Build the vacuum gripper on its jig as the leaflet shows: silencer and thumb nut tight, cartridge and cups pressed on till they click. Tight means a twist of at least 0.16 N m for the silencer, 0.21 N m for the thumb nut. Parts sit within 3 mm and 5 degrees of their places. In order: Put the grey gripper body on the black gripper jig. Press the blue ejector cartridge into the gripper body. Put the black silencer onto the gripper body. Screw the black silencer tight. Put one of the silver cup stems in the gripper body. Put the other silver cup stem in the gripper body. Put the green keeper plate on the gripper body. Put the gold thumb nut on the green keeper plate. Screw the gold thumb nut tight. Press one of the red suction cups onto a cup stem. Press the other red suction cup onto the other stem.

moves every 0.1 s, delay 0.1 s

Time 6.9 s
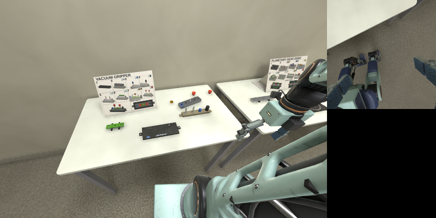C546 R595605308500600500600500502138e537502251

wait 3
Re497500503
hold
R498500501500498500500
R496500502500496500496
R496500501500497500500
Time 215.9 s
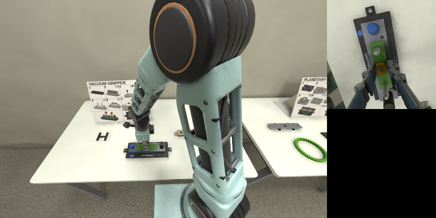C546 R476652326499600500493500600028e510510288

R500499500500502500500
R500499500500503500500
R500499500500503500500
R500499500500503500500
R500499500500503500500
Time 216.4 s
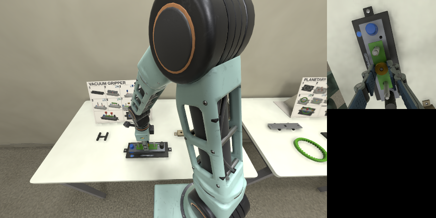C546 R476652326499600500497500600028e510510288

R500499500500503500500
R500499500500503500500
R500499500500503500500
R500500500500503500500
hold
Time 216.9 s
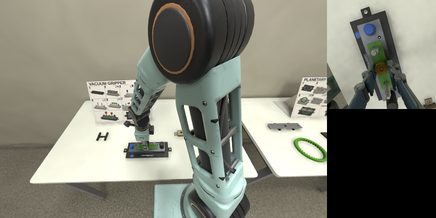C546 R476652326499600500502500600028e510510288

R500500500500503500500
R500499500500503500500
R500499500500503500500
R500499500500503500500
R500499500500503500500
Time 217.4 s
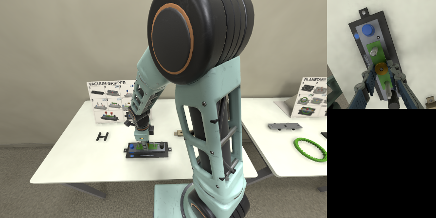C546 R476652326499600500506500600028e509510288

R500499500500503500500
R500499500500503500500
R500499500500503500500
R500499500500503500500
R500499500500503500500
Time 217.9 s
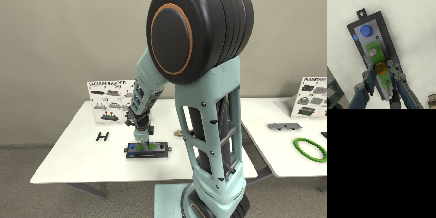C546 R476652326499600500510500599028e509510287

R500499500500503500500
R500499500500503500500
R500499500500503500500
R500499500500503500500
R500499500500503500500
